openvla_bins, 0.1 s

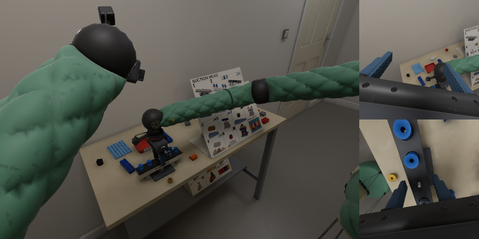R -91 178 843, 6 85 52, -57 -39 72, 54. L -167 -124 475, -28 -15 95, 94 18 30, 110. Base. Camera 660, -6 -85 -52

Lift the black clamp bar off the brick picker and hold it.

128 128 128 128 128 128 126 128 128 128 128 128 128 255 128 128 128
